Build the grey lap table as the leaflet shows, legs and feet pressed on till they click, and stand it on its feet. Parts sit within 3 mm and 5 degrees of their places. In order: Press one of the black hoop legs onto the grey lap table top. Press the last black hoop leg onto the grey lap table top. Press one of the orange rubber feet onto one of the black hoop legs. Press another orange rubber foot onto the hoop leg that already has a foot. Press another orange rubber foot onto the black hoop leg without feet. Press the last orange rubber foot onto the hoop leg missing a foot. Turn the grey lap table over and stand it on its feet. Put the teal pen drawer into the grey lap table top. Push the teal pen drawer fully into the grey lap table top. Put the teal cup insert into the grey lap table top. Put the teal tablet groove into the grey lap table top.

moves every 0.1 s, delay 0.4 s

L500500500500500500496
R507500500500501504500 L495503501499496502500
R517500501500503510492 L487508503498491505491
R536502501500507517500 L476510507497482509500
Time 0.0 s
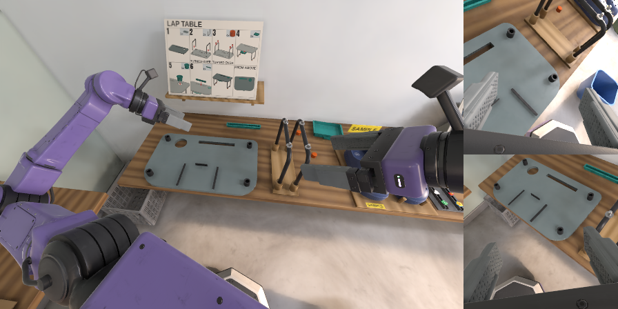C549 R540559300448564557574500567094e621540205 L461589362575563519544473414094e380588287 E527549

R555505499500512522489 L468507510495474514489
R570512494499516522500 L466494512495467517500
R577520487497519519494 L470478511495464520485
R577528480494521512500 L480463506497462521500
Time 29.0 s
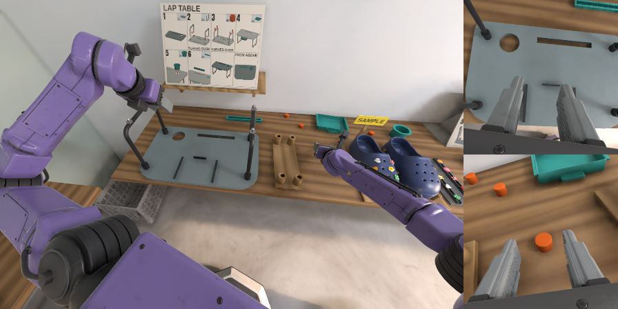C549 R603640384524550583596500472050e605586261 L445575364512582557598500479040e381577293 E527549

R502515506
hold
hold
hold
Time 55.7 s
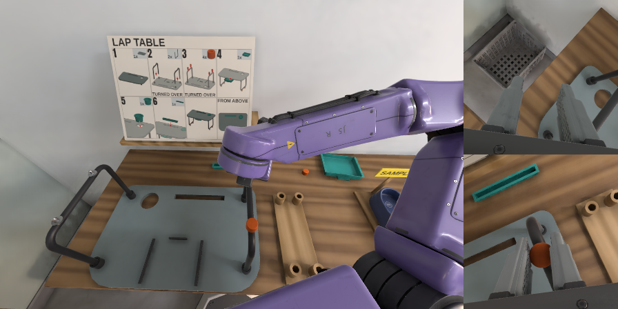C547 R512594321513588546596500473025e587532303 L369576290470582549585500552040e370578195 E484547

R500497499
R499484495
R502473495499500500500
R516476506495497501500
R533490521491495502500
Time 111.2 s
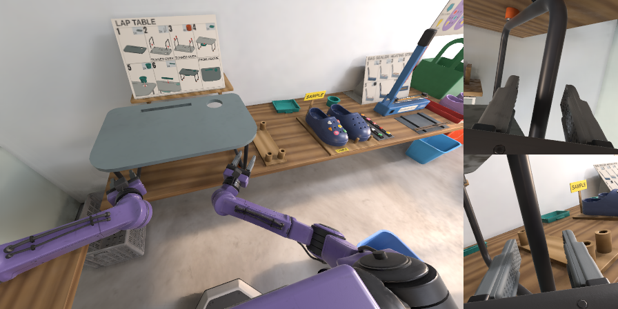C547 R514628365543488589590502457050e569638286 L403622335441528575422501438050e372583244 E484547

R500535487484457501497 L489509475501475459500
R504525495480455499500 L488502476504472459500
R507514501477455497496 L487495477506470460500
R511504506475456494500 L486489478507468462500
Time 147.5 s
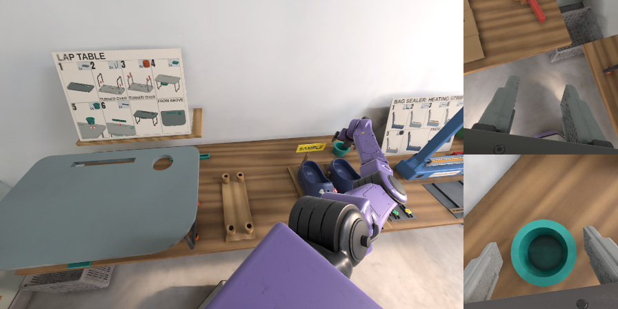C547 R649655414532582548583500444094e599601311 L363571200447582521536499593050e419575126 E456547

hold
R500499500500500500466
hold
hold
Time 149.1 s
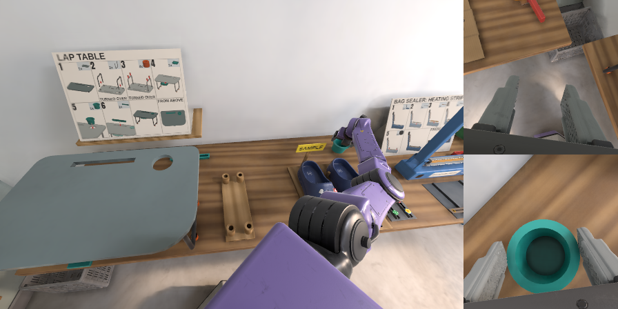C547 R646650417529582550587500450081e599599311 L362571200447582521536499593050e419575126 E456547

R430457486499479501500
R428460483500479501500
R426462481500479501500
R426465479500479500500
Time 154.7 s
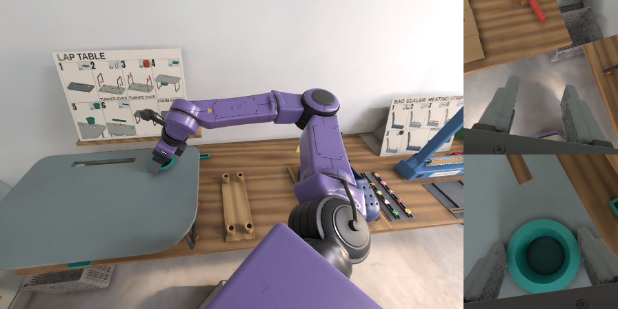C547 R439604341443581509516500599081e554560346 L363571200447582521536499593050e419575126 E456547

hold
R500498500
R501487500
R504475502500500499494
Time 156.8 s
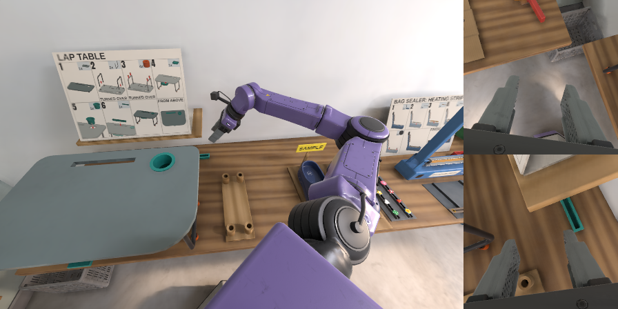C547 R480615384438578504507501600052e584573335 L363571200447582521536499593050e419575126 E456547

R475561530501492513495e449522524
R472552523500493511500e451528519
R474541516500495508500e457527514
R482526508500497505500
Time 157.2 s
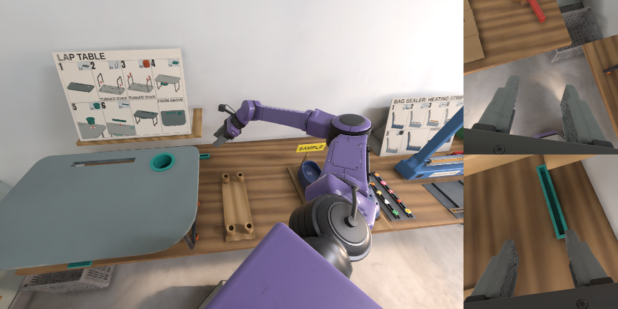C547 R478635396429570497497501600055e575574341 L363571200447582521536499593050e419575126 E456547

R489512503
hold
hold
hold
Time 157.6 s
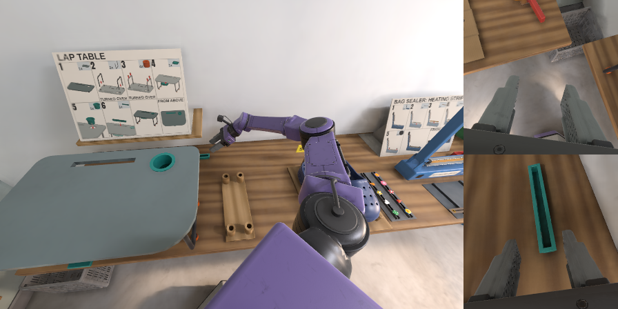C547 R472649402423563492490501599050e563580345 L363571200447582521536499593050e419575125 E456547

hold
hold
hold
R491507498
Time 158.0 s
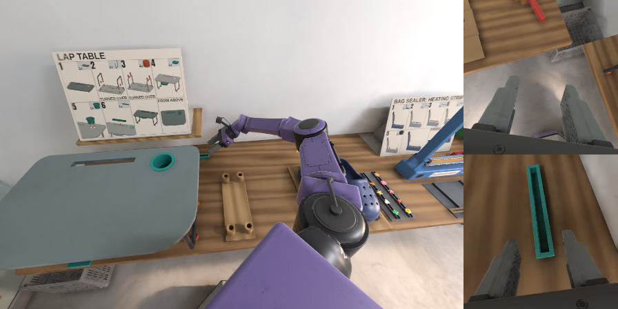C547 R470651403422562492489500599050e559583346 L363571200447582521536499593050e419575126 E456547

R483516497
R476525497
R476529497
R481528498500500501500e478522500
R487524499e484521498
R494516499e491516498
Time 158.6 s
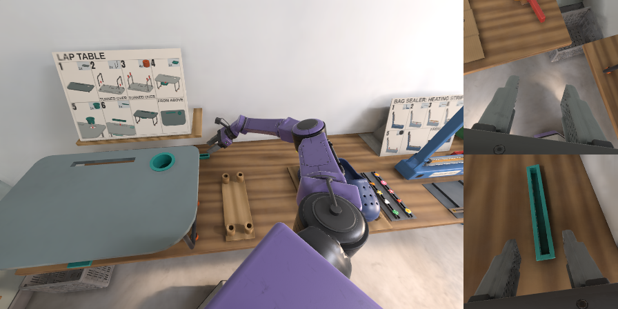C547 R468652403422562492490500599050e557584347 L362571200447582521536499593050e419575126 E456547

hold
hold
hold
hold
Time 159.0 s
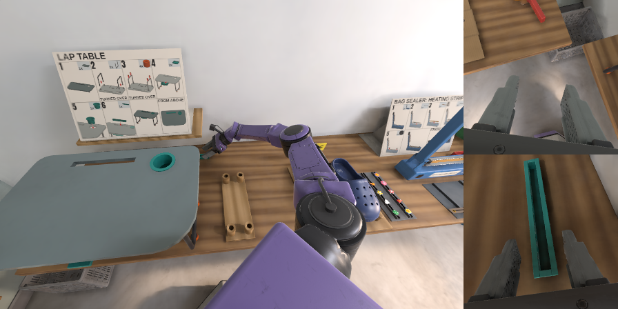C547 R461662402421561491489500599050e549591347 L363571200447582521536499593050e419575126 E456547

R500500500500500500460
hold
hold
hold
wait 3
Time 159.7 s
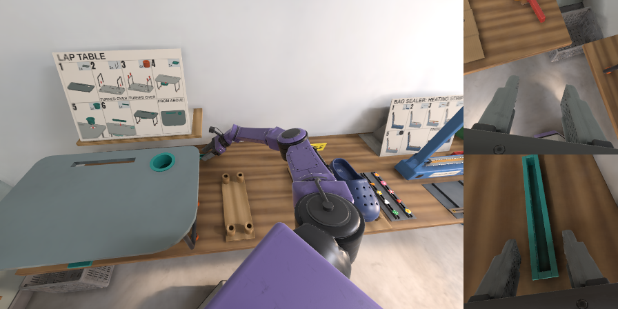C547 R460663402421561491489500599050e549592347 L363571200447582521536499593050e419575126 E456547

hold
R501488499
R504477496
R515470482
R528470465
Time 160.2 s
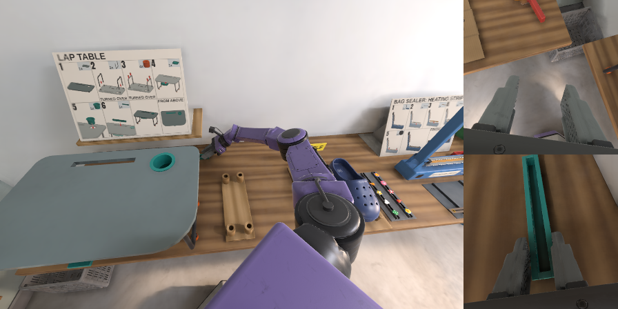C547 R460663402421561491489500599027e549592347 L363571200447582521536499593050e419575126 E456547

R536468452
R537461448
R530450450
R523441455499499500500
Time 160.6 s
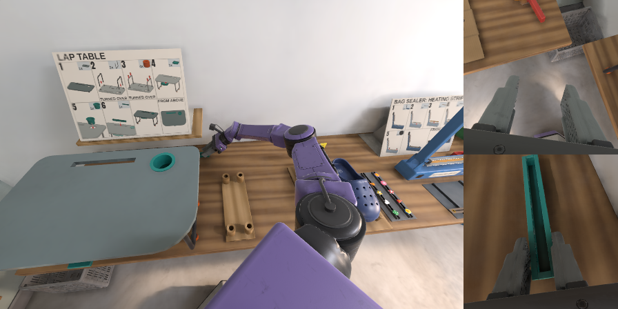C547 R463657399422561492490500599027e553589347 L363571200447582521536499593050e419575126 E456547

R513434462
R506430468499499499500
R499427474
R493425479
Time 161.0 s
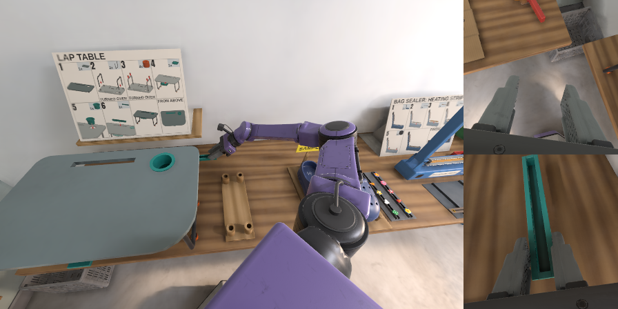C547 R474642382421561492490499599027e579579338 L362571200447582521536499593050e419575126 E456547

R486425482500500499500
R480426484
R475427486500500499500
R470429486
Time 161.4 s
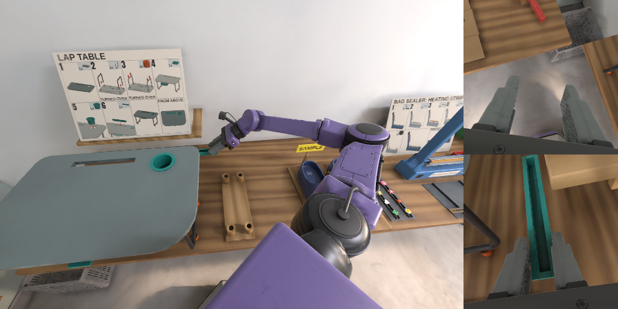C547 R475620373422562492489500599027e588576332 L362571200447582521536499593050e419575126 E456547

R464432487500500499500
R458436486
R450443484e457481524
R444451481e451480523
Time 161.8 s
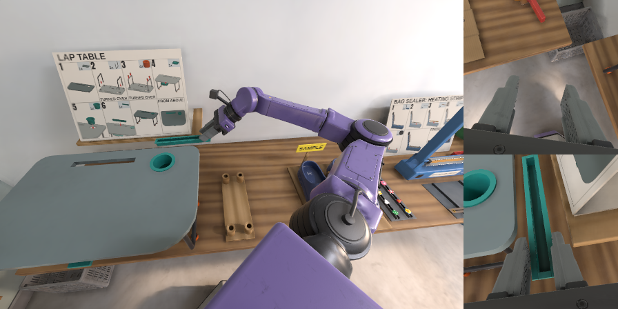C547 R470599369423563492490500599027e586574333 L363571200447582521536499593050e419575126 E456547

R437464477500500500500e447481521
R433478473500500500500e444482518
R432496470
R434512467501500500500
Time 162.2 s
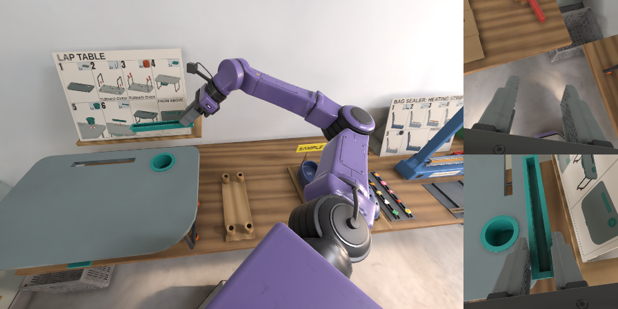C547 R454578364424564492489500599027e572567342 L363571200447582521536499593050e419575126 E456547

R439527466
R444535466
R454538469500500500500
R464535475
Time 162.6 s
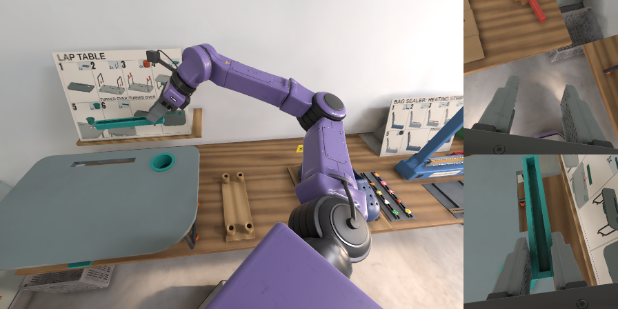C547 R433574355424565491489501599027e554562347 L363571200447582521536499593050e419575126 E456547

R479524484
R490514492
hold
hold
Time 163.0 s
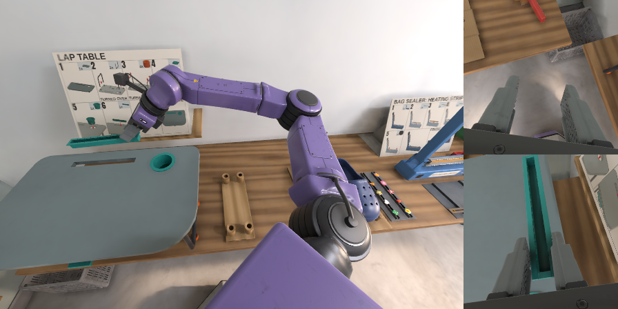C547 R417584344424565492489500599027e541562348 L363571200447582521536499593050e419575126 E456547

hold
hold
R496509499
R492518499
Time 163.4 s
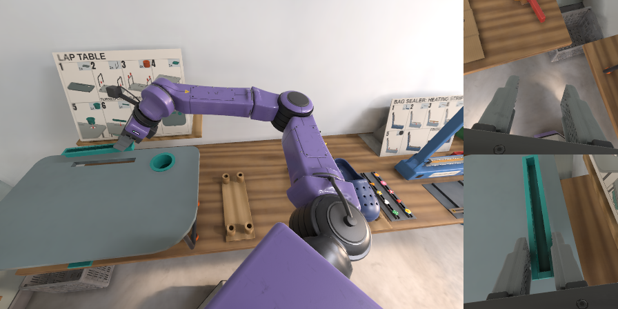C547 R414588342424565492489500599027e539563348 L363571200447582521536499593050e419575126 E456547

R489526499
R488527499
R491523499
R495517499
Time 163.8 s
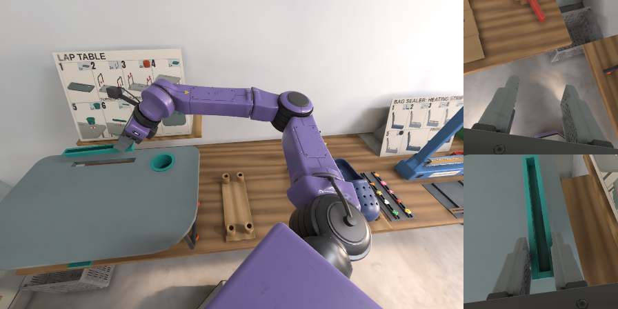C547 R413590342424565492489500599027e538563348 L363571200447582521536499593050e419575126 E456547

R499511500
R500508500
R498506500
R496504500
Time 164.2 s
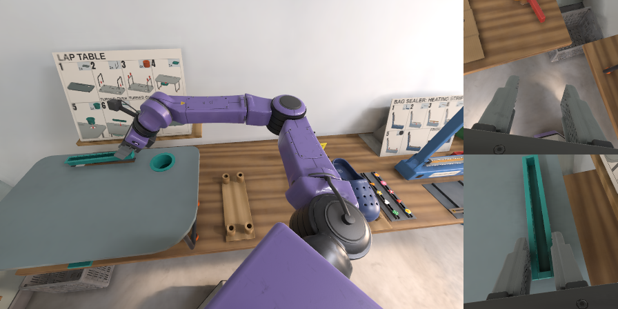C547 R410597342424565492489500599027e536566348 L363571200447582521536499593050e419575126 E456547

R496504500500499502500
R498505499500500504500
R499507499500500505500
R499507499500500504500
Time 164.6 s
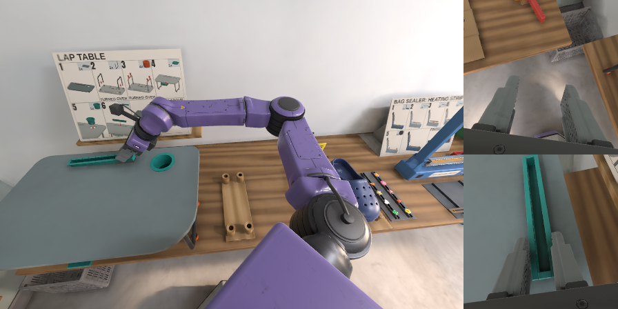C547 R410600342424565492489500599027e535567349 L363571200447582521536499593050e419575126 E456547

R499507500499499503500
R499506499
R500505499
hold
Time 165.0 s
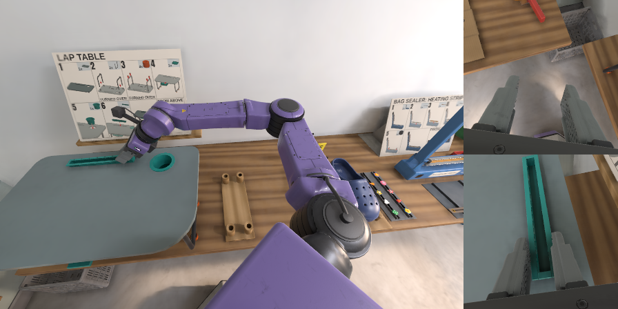C547 R409601342422562492490500599027e535568349 L362571200447582521536499593050e419575126 E456547

hold
R500501500
hold
hold
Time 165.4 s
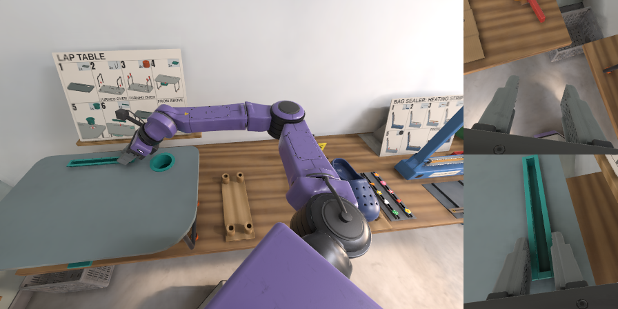C547 R409603342421560491489500599027e537570349 L362571200447582521536499593050e419575126 E456547

hold
R500501499500500500517
hold
hold
hold
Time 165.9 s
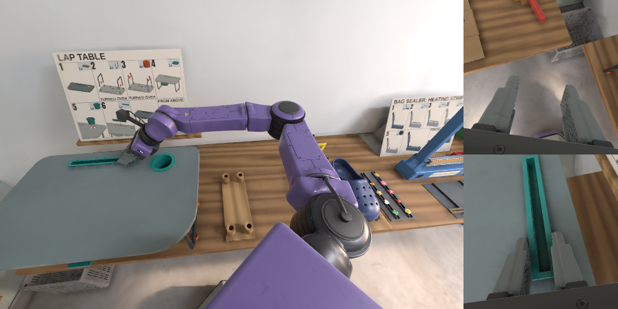C547 R409603342421560491489500599027e537570349 L363571200447582521536499593050e419575126 E456547

R500499501
R500488501
R502475500500501499500
R512462494501505494500
R525456486501509489500
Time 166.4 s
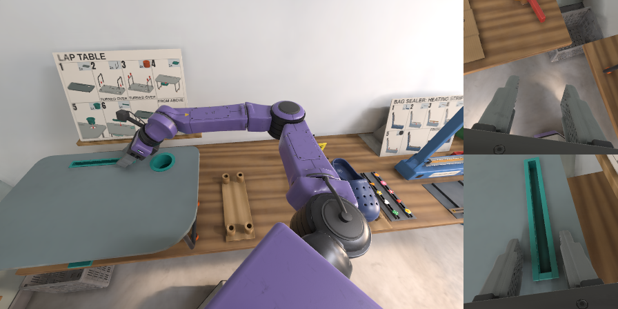C547 R409603342421560491489500599044e537570349 L363571200447582521536499593050e419575126 E456547

R540458477501513484500
R551464472500515482500
R556470469499515482500
R556474469499514484500
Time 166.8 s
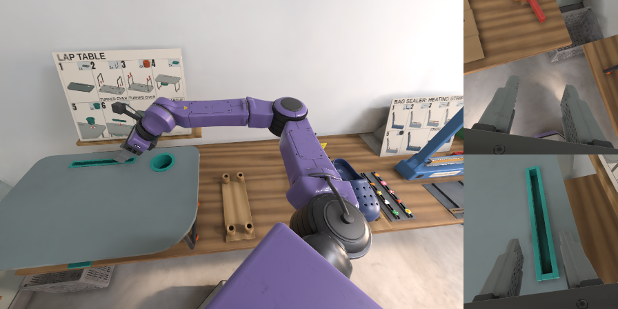C547 R411596341422563493491500600044e537567348 L363571200447582521536499593050e419575125 E456547

R548479473499511487500
R537483479499507491500
R522489487499504494500
hold
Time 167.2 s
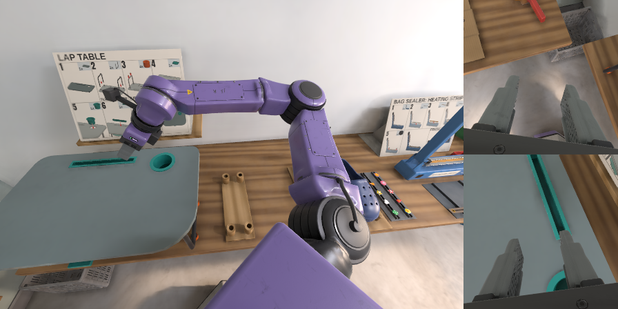C547 R426584333434575504507500600044e543555347 L363571200447582521536499593050e419575126 E456547

hold
R501500500
hold
hold
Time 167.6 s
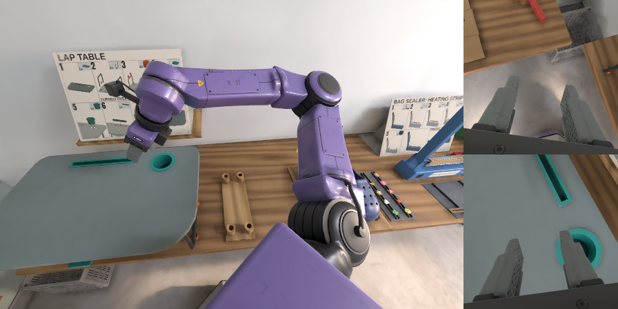C547 R438579326442581509515500599044e549549344 L362571200447582521536499593050e419575126 E456547

hold
hold
hold
hold
hold
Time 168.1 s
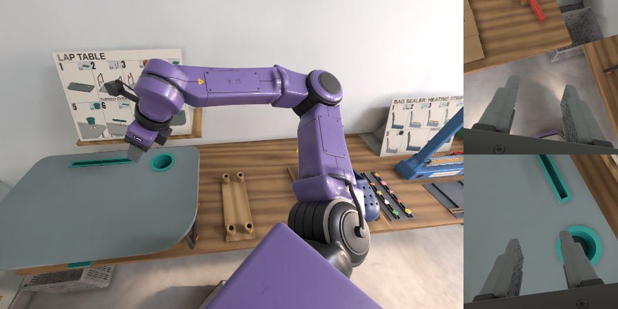C547 R438579326443582509515500599044e549549344 L363571200447582521536499593050e419575126 E456547

hold
hold
hold
hold
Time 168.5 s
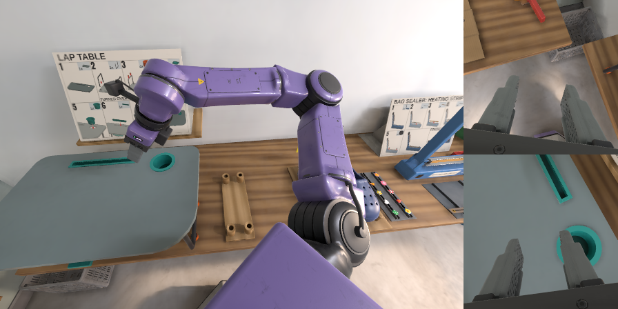C547 R438579326443582509515500599044e549549344 L363571200447582521536499593050e419575126 E456547

hold
hold
hold
hold
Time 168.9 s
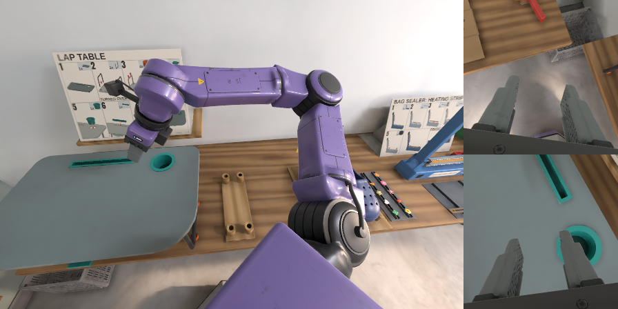C547 R438579326443582509515500599044e549549344 L363571200447582521536499593050e419575126 E456547

done
